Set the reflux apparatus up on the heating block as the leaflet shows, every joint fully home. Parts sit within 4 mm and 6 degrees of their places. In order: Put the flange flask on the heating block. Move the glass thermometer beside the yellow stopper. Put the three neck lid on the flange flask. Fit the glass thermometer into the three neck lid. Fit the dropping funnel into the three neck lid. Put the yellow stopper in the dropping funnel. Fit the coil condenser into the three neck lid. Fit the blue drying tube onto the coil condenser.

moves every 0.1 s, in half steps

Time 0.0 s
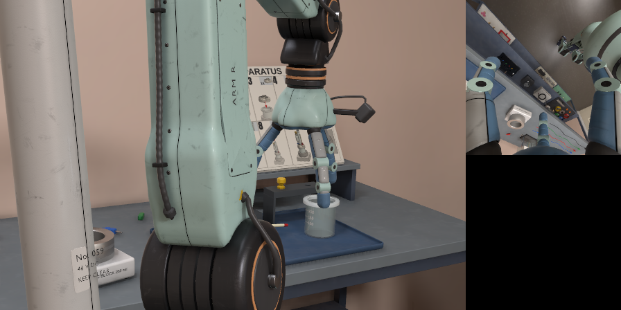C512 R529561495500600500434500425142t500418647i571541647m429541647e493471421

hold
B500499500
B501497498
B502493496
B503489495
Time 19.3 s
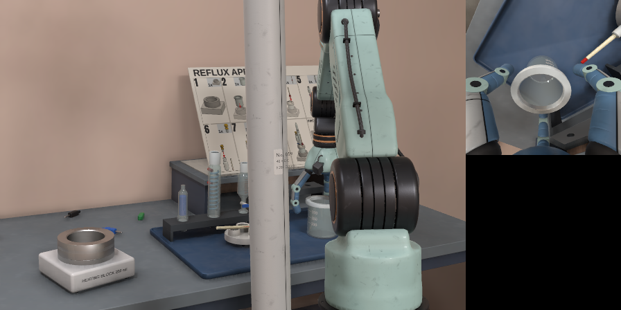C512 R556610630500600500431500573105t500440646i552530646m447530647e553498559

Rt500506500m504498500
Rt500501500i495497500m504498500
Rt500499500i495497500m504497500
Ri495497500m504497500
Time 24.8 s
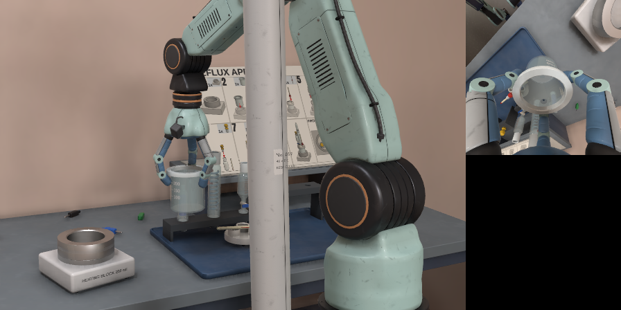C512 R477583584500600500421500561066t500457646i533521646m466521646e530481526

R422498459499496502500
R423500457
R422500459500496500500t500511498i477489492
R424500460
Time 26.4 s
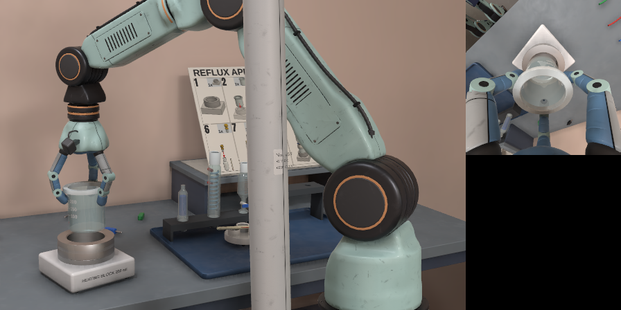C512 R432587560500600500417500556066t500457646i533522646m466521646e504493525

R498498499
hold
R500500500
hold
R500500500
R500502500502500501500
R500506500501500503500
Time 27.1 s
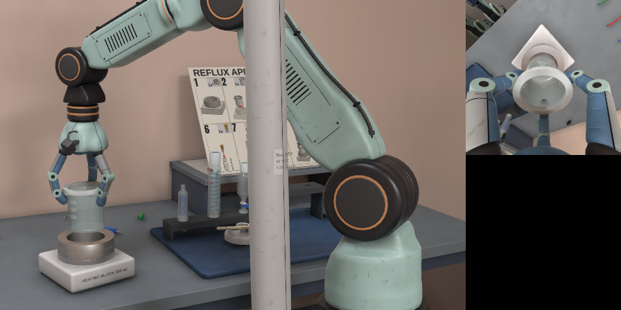C512 R431587560500600500417500556066t500457646i533522646m466521646e504493525

R501508498501500503500t500510499m524492493
R503510499503500504500
R501510498
R500508500
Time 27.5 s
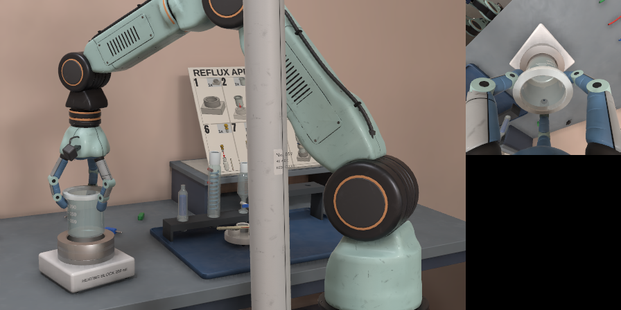C512 R431589560498600502417497556066t500457646i533522646m466522646e505492525

R500508500502500501500
R502510501
R500510500
R500510500
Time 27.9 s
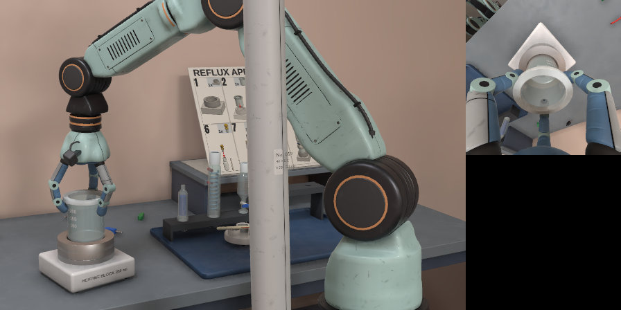C512 R431592560497600502417496556066t500457646i533522646m466522646e505493525

R500510500
R500510500i476490492m525491492
R500510500
R500510500
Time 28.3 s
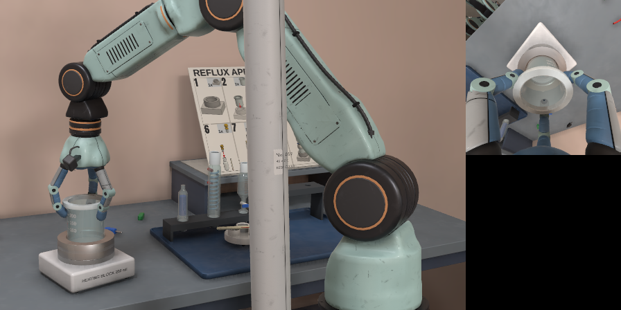C512 R431594560497600502417496556066t500457646i533522646m467522646e504494525

R500508500
R500508500
R500510500
R500510500
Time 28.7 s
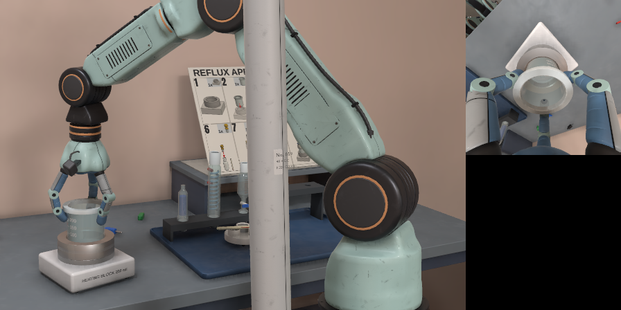C512 R431596560497600502417497556066t500457646i533522646m467522646e503494525

R500508500
R500508500
R502508501
R502506501
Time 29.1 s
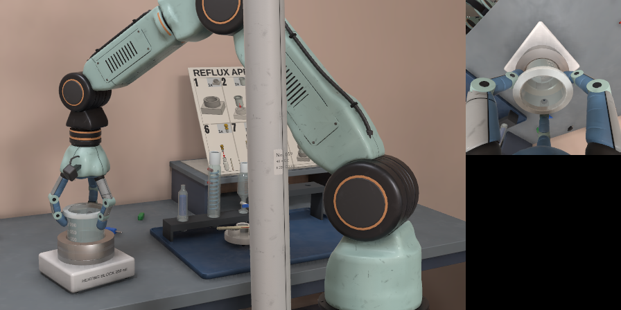C512 R431598560497600502417496556066t500457646i533522646m467522646e503495526

R500506500
Rt500508499i475491492
R500500500
hold
Rm524492493
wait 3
Rt500505499i483494495m516494496
Rt500501500i496498500m504499500
Rt500498500i501501500m499501500
Rt500497500i503502500m497502500
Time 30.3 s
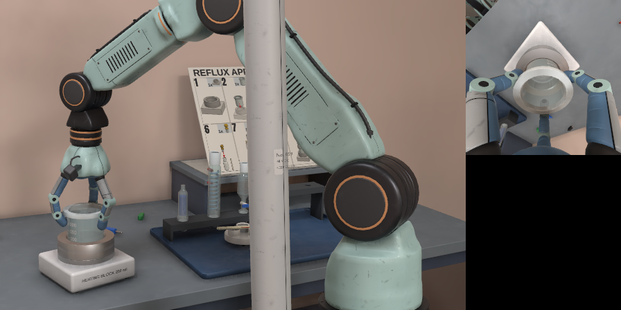C512 R431598560497600502417496556070t500455646i535523647m465523647e503495526

Rt500494500i507504500m493504500
Rt500480500i519510499m481510499
Rt500485500i516507500m484507500
Rt500491500
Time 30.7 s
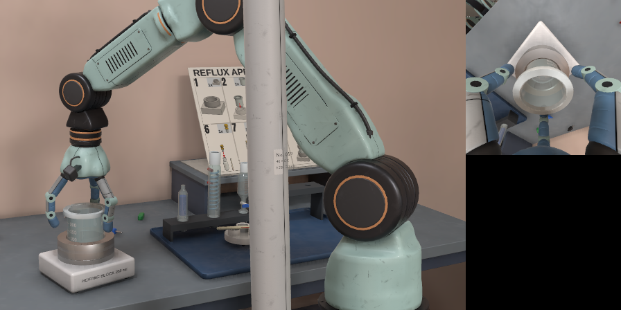C512 R431598560497600502417496556101t500440646i549530647m451530647e502495526

Ri503500500
Rm499500500
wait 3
R500496500
R500492500
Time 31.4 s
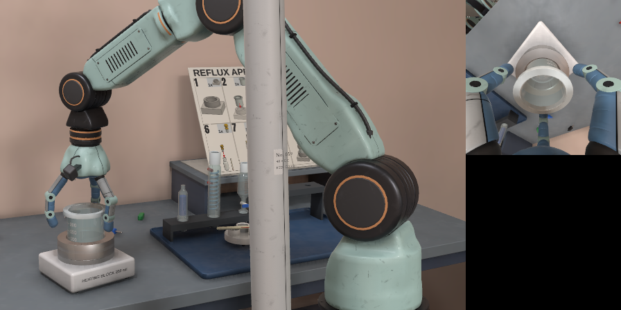C512 R431598560497600502417496556106t500439646i553531647m447531647e503495526

R500484500
R499476502
R499470502
R500466500
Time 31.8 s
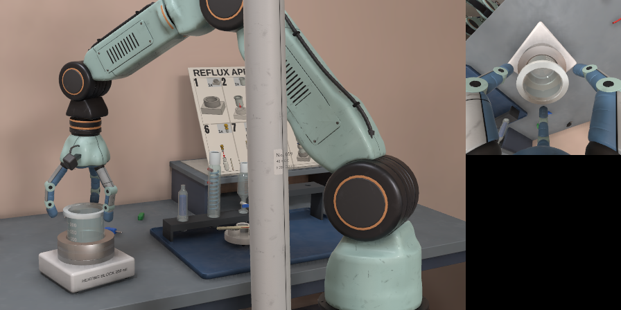C512 R431592561497600502417496556106t500439646i553531647m447531647e504493525

R502462501
R505460503499498497500
R511466505501494494500
R518474508502492492500t500507500i495497500m505497500
